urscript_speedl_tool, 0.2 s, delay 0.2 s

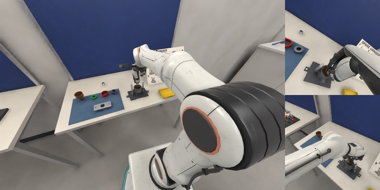R -41 455 587, 1 100 0, -19 0 98, 8, tips 22 51 177, 34 80 178, 8 81 177, -14 60 80, -31 59 73. Camera 592, 0 72 70, 100 0 0

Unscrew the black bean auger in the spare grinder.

speedl(in_tool([0.000, 0.000, 0.000, -0.01, 0.00, -0.63]), a=5)
rq_move(255)
set_thumb([0.000, 0.000, 0.000])
set_index([0.000, 0.000, 0.000])
set_middle([0.000, 0.000, 0.000])
set_ring([0.000, 0.000, 0.000])
set_little([0.000, 0.000, 0.000])
